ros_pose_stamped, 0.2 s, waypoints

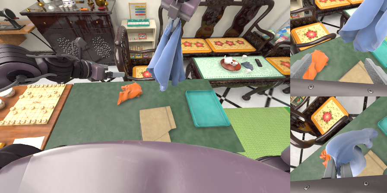R 588 -90 1365, 44 1 -90, -46 -86 -23, 6. L 472 169 1225, 62 -51 -60, -55 -83 14, 110. Base. Head 2 58. Camera 125 4 1551, 53 2 -85, 4 -100 0
right_pose: {position: {x: 0.5882, y: -0.0896, z: 1.3654}, orientation: {x: -0.940, y: 0.257, z: -0.215, w: 0.065}}
right_gripper: {position: 0.0063}
left_pose: {position: {x: 0.4723, y: 0.1694, z: 1.2248}, orientation: {x: 0.865, y: -0.226, z: 0.407, w: 0.190}}
left_gripper: {position: 0.1100}
base: {forward: 0.0000, left: 0.0000, turn_left: 0.000}
head: {pan: 0.036, tilt: 1.005}

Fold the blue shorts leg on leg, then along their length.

right_pose: {position: {x: 0.5866, y: -0.0873, z: 1.3669}, orientation: {x: -0.951, y: 0.211, z: -0.218, w: 0.054}}
right_gripper: {position: 0.0058}
left_pose: {position: {x: 0.4683, y: 0.1769, z: 1.2140}, orientation: {x: 0.837, y: -0.247, z: 0.440, w: 0.209}}
